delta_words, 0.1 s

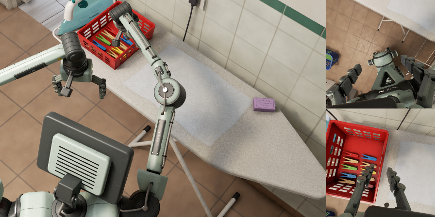R -17 1409 1213, 17 93 32, 77 8 -64, 40. L -163 1209 817, 2 100 8, 100 -1 -4, 111. Camera 2397, 6 84 54, 100 -7 0

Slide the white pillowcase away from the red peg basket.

R up 6 near 2 tipaway 0 L right 14 down 14 away 22 tipaway 2 cw 3 tipright 1 close 40
